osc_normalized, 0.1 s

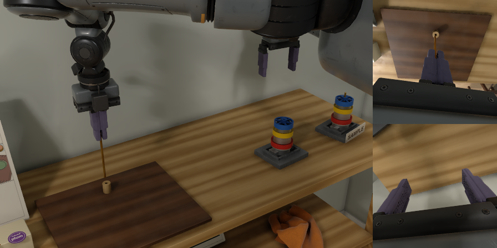R 618 -170 990, 0 0 -100, 0 100 0, 94. L 456 422 997, 0 0 -100, -1 -100 0, 4. Base. Camera -509 631 1549, 80 -35 -48, -41 -91 -1

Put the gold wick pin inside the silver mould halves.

[0.000, 0.000, 0.000, 0.000, 0.000, 0.000, -1.00, 0.000, -0.010, 0.001, 0.000, 0.000, 0.000, 1.00, 0.000, 0.000, 0.000]
